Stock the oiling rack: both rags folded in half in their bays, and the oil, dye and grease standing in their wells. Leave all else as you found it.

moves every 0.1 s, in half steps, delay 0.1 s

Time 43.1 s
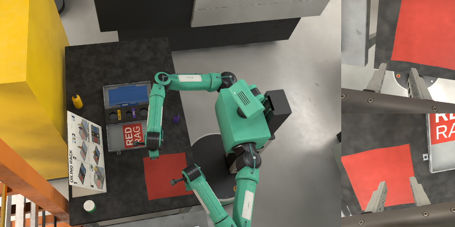C562 R495915404501600500484500599044e505872496 L541918363500600500485500599045e596883291

hold
hold
hold
R496516485 L503514529
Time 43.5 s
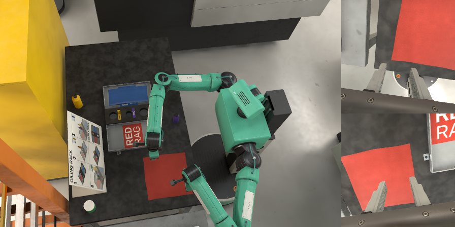C562 R495916404501600500484500599044e505872495 L541919362500600500485500599045e597883291

R490536466 L504532551
R491544461 L505538556
R491542464 L505536553
R492540468 L505536550
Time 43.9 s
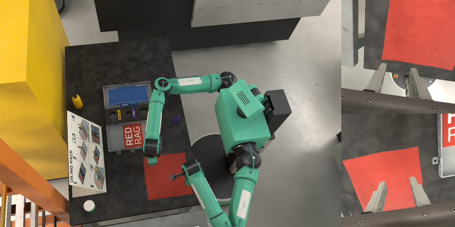C562 R493924396501600501484500599044e506876489 L542925372500600500485500599045e589884293

R491540471 L506538547
R493540472 L506536542
R494542474 L504538539e464510517
R495540478 L503538534e467510517
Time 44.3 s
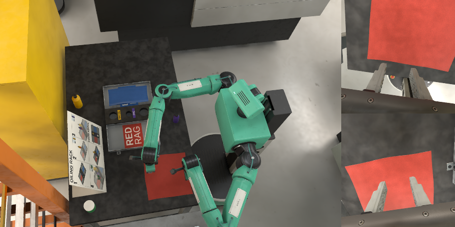C562 R490933389501600501485500599044e507881482 L543934382500600500485500599045e580887297

R497540481498502501500 L504538533
R497540484 L505538527
R498542488 L504538523
R498542491 L503540519
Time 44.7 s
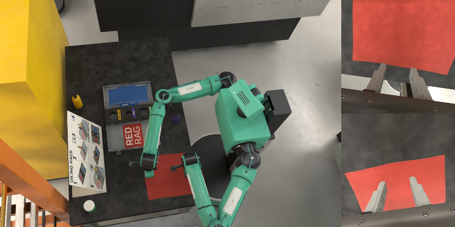C562 R489943385501600500485500599044e508886476 L543943388500600500485500599045e573890300

R499542493 L504542517
R502540496 L503540513
R500536497 L502536509
R502528499 L502528506
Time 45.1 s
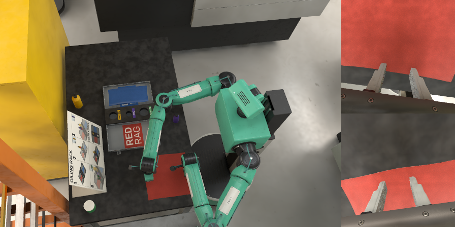C562 R489952383500600500485500599044e509891474 L543953391500600500485500599045e569895302

R503522500 L501522504
R503518503 L500516503
R501516504 L501514502
R501512504 L501510502
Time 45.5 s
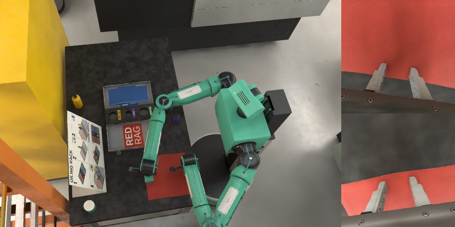C562 R489958383500600500485500599044e509895473 L543958391500600500485500599045e569898303

R503506503 L501506502
L501508502
R501506502
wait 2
R501506502500500500490 L501508502500500500490
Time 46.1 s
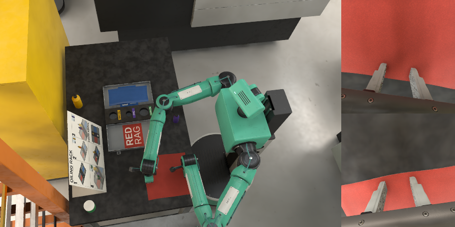C562 R489958383500600500485500599044e509895473 L543958391500600500485500599045e569899303

R501506502500500500490 L501508502500500500490e500498500
R503506503500500500495 L501508502500500500490
L501508502500500500494
hold
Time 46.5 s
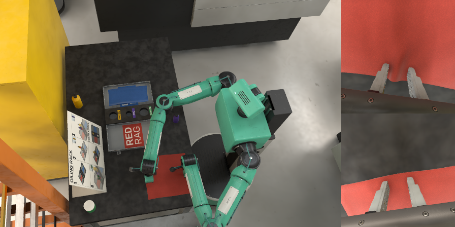C562 R489958383499600500485500599034e509895473 L543958391500600500485500599035e569898303

hold
R501506502500500497490 L503508500500500500490
R501506502500500497490 L503508500500500500490
R501506502500500500493 L501508502500500500493
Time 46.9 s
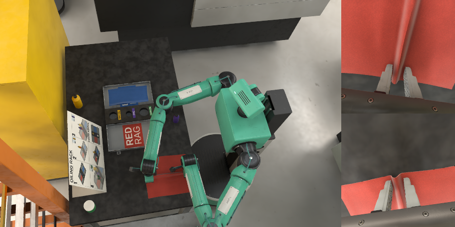C562 R489958383500600500485500599022e509895473 L543958391500600500485500599022e569898303

hold
hold
hold
R503506503500500500492 L501508502500500500492
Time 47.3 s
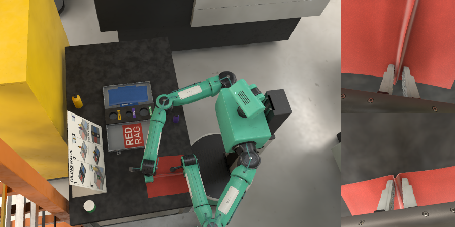C562 R489958383500600500485500599015e509895473 L543958391500600500485500599016e569898303

R503506503500500500492 L501508502500500500492
R501506502502500499495
hold
hold
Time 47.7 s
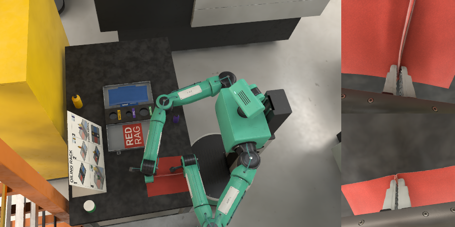C562 R489958383500600500485500599003e509895473 L543958391500600500485500599007e569898303

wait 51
R501502502 L501504502
R503500503 L501502502
R503498503 L501500502500500500495
R501496502 L503498503
hold
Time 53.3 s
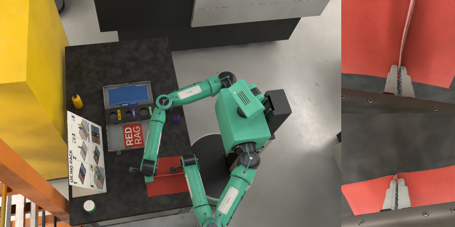C562 R489958383500600500485500599003e509895473 L543958391500600500485500599002e569898303

R503496503
hold
L501498502
hold
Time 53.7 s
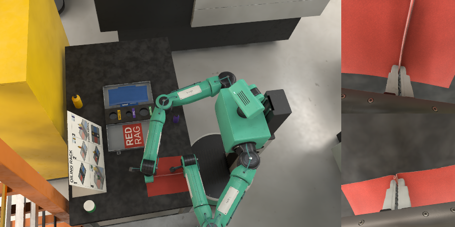C562 R489958383500600500485500599003e509895473 L543958391500600500485500599002e569898303

hold
hold
hold
hold
L501500502
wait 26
R501496502 L503496503
R501482502 L503484503
R501466502 L501468502
R501458504 L501458502
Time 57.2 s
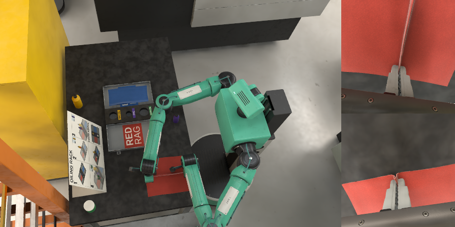C562 R489955383500600500485500599003e509894473 L543956391500600500485500599002e569897303

R501454504 L503456503
R501448502 L501450504
R501444502 L500444503
R498438504 L498438504
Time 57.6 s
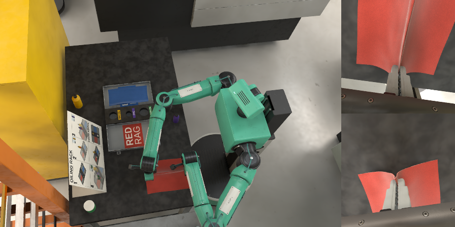C562 R489945383500600500485500599003e509889474 L543945391500600500485500599002e569893302

R497434505 L497436505e495464504
R496438508 L498442507e495464504
R495448509 L496448508
R490454513 L490454513
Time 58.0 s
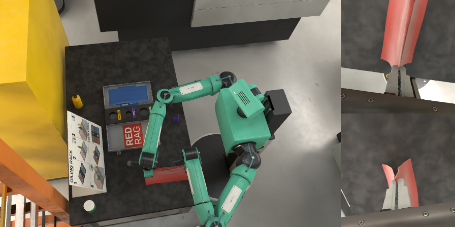C562 R488932384500600500485500599003e510882474 L542932392500600500485500599002e568885303

R481460521 L481460521
R469464528 L469464528
R461466535 L460468536
R456474541 L456476541
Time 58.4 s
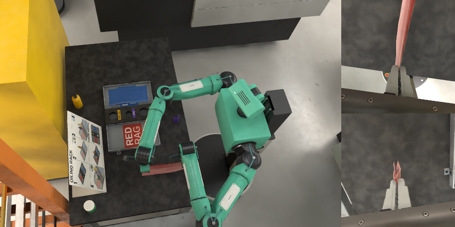C562 R482924388500600500485500599003e509877477 L537924397500600500485500599002e562880308

R453482544 L455482543
R450488549 L450490549
R445492556 L444494555e450490555
R437496562 L439496564
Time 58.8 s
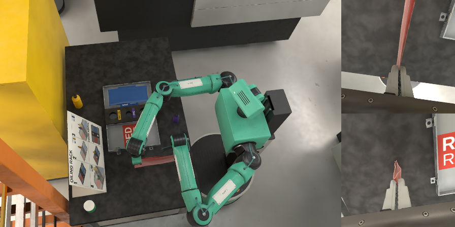C562 R471920398500600500485500599002e507875483 L525921407500600500485500599002e552878317

R434496568 L435496569
R433496569 L434498571
R436498567 L434500568
R443500560 L440500563
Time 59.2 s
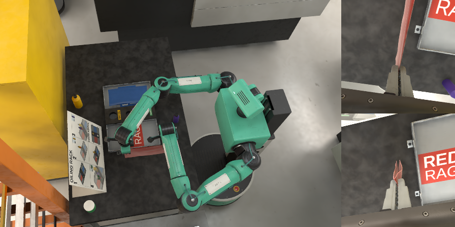C562 R456920413501600500485500599002e506876490 L510920421500600500485500599002e540876332

R450500552 L450498555
R459500545 L457498546
R465500537 L464500538
R472502531 L470502530
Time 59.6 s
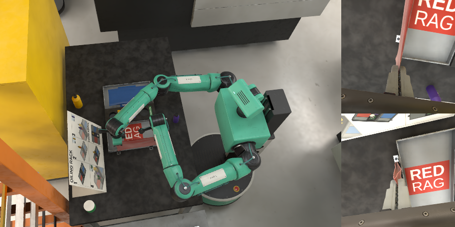C562 R445920424500600500485500599002e505876494 L499920433500600500485500599002e532876345

R475502529 L473504527
R478502524 L478506524
R484504518 L484504518
R493502511 L493502511
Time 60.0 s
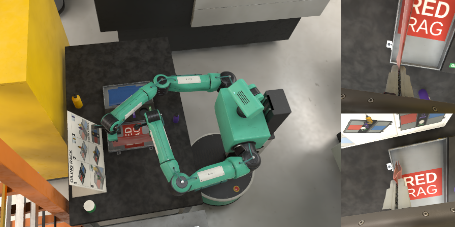C562 R439921429500600500485500599002e504877495 L493922439500600500485500599002e529877353

hold
hold
hold
hold
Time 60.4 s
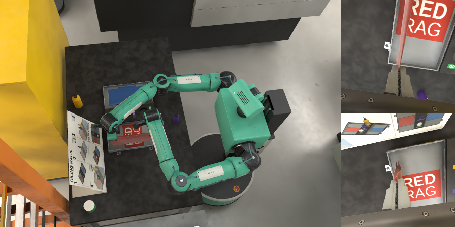C562 R438922430500600500485500599002e504877495 L492922439500600500485500599002e528877354

hold
L502498499
R504498499
hold
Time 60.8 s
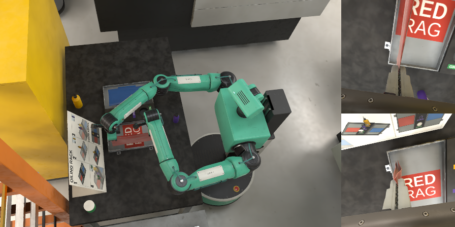C562 R438922430500600500485500599002e504877495 L492922439500600500485500599002e528877354

hold
L503498500
hold
hold
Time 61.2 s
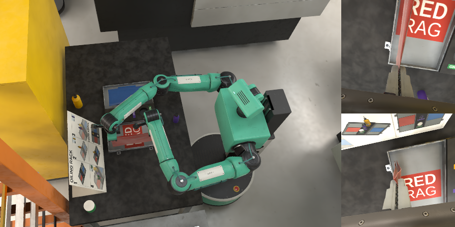C562 R438922430500600500485500599002e504877495 L492922439500600500485500599002e528877354

hold
hold
hold
hold
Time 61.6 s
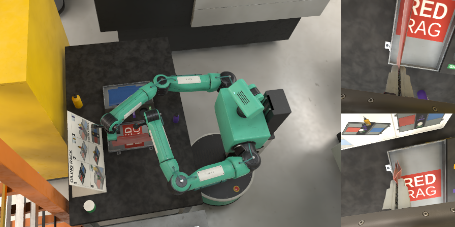C562 R438922430500600500485500599002e504877495 L492922439500600500485500599002e528877354

hold
hold
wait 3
R503508500497500500500 L502506499497500500500
R503516500494500499500 L502516499494500499500e496500508
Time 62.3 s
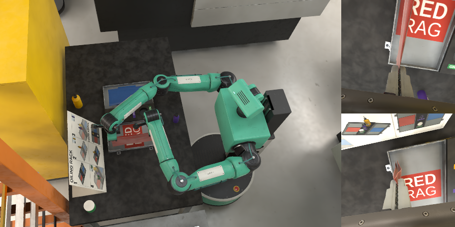C562 R438922430500600500485500599002e504877495 L492922439500600500485500599002e528877354

R501522502493500498500 L500522500494500499500
R501524504492500499500 L501524502492500499500
R501526507489500499500 L501528507489500499500
R500526513486500499500 L500528513487500497500
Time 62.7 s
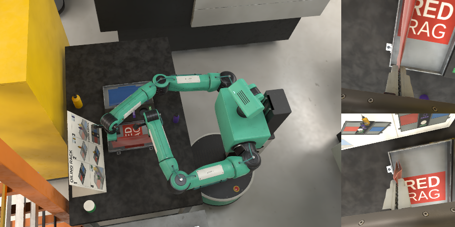C562 R438927430501600496485505599002e503880498 L492927439501600495485505599002e528877356

R501528520486500499500 L498526520486500499500
R498524525486500499500 L498524525486500499500
R499522530486500496500 L499522530486500499500
R498522533486500496500 L498522533486500499500
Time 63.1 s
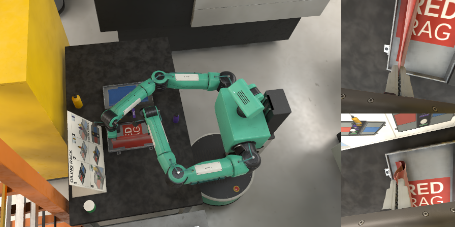C562 R437933434502599485485515598002e502886508 L491933443502599485485515598002e525878365

R497524534486500499500 L498524533486500499500
R497526534486500499500 L497524534489500499500
R498526533486500499500 L496526532489500499500
R500526531487500497500 L497526531486500499500e497498565
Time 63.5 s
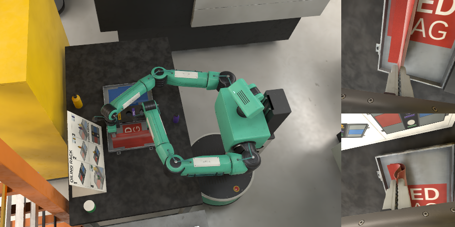C562 R436939441504597475486525596002e502891518 L490939450504597475485525596002e523880378

R500526531487500497500 L500526531486500499500e501486570
R499526530486500499500 L500526531486500499500e503498566
R499526527486500499500 L499526527486500499500e502516561
R498528525487500497500 L499528524489502499500e502520556
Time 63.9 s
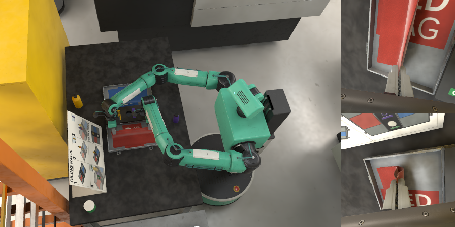C562 R435945448506594465486535592002e504898528 L489945458505593465486536592002e522879392

R498528523490500498500 L499528521492502499500
R498522520492500499500 L498524520492500499500
R498520517493500501500 L498520517492500499500
R502516514494500499500 L500516513494500499500
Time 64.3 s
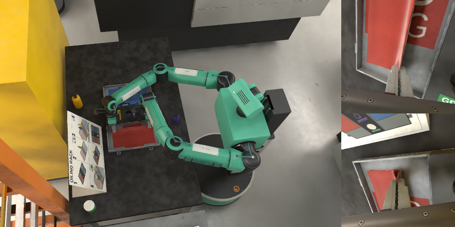C562 R434951454507590457487543589002e505903533 L488951463507590457487543589002e523883403

R502510509494500499500 L502512509497500500500
R501506504 L501506504497500500500
R503504503 L501504504
R503502503 L501502502498500501500
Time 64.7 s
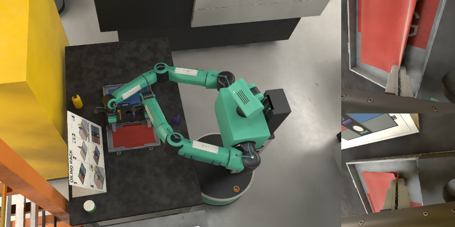C562 R434955456507589454487547588002e506906536 L488955466507589454487546588002e524886409

hold
R502498499499500498500
hold
hold
